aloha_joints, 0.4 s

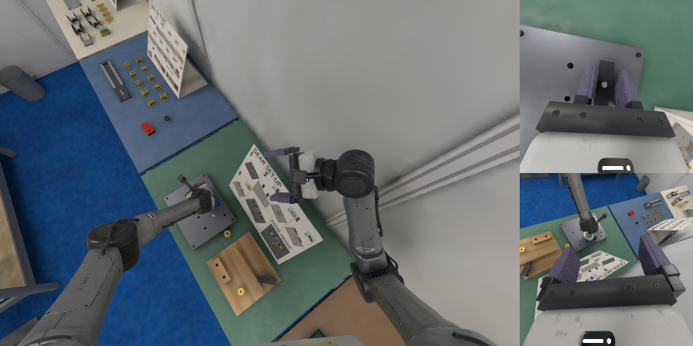R joints 11 11 -14 133 61 -88 115, 391 -54 515, 22 85 -47, 85 6 52, 94. L joints 39 21 -97 53 4 -51 -62, 519 254 63, 55 33 -77, 51 -86 0, 34. Torso joints 716. Base. Camera 216 -5 990, 36 -3 -93, -8 -100 0
[0.681, 0.375, -1.693, 0.933, 0.072, -0.885, -1.084, 0.36, 0.192, 0.196, -0.240, 2.322, 1.071, -1.543, 2.014, 1.00, 0.716, 0.000, 0.000, 0.000]

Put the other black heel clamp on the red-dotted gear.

[0.661, 0.438, -1.679, 1.273, 0.122, -1.204, -0.995, 0.47, 0.191, 0.196, -0.240, 2.321, 1.070, -1.541, 2.012, 1.00, 0.717, 0.000, 0.000, 0.000]
